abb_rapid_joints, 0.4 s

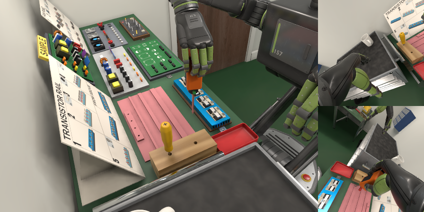R joints 116 22 -84 73 121 -77 -20, 492 -1 1078, 2 -2 -100, 22 97 -2, 29, tips 16 25 124, 22 64 124, 4 74 126, -12 71 120, -27 65 109. L joints 102 50 -46 98 76 -115 38, 458 289 1124, 0 0 -100, -100 0 0, 96, tips 15 12 123, 21 -106 124, 4 -106 125, -13 -107 122, -28 -104 102. Torso joints 275. Base. Camera 814 425 1431, -30 -67 -68, -87 49 -10
T_ROB_R: MoveAbsJ [115.6,21.8,-84.0,73.2,120.7,-76.7,-20.4], vmax, fine, tool0;
T_ROB_R: g_MoveTo 29.2;
T_ROB_R: Set_thumb [16.3,25.1,123.7];
T_ROB_R: Set_index [21.8,64.5,124.4];
T_ROB_R: Set_middle [4.0,74.2,125.8];
T_ROB_R: Set_ring [-11.7,70.8,119.9];
T_ROB_R: Set_little [-27.1,65.5,108.9];
T_ROB_L: MoveAbsJ [102.1,50.2,-46.4,97.7,76.3,-115.1,38.4], vmax, fine, tool0;
T_ROB_L: g_MoveTo 96.0;
T_ROB_L: Set_thumb [15.0,12.0,123.1];
T_ROB_L: Set_index [21.1,-105.6,124.2];
T_ROB_L: Set_middle [4.0,-106.2,125.3];
T_ROB_L: Set_ring [-12.6,-106.9,121.5];
T_ROB_L: Set_little [-28.1,-104.4,102.2];
Set_torso [274.8];
Set_base [0.0,0.0,0.0];

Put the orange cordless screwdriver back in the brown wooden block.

T_ROB_R: MoveAbsJ [111.5,6.5,-80.1,49.2,123.2,-85.7,-42.3], vmax, fine, tool0;
T_ROB_R: g_MoveTo 14.2;
T_ROB_R: Set_thumb [17.3,61.1,108.8];
T_ROB_R: Set_index [20.2,52.9,120.3];
T_ROB_R: Set_middle [5.8,55.6,119.9];
T_ROB_R: Set_ring [-11.1,62.3,117.7];
T_ROB_R: Set_little [-25.8,65.5,108.9];
T_ROB_L: MoveAbsJ [102.1,50.2,-46.3,97.8,76.4,-115.1,38.5], vmax, fine, tool0;
Set_base [0.0,0.1,0.0];
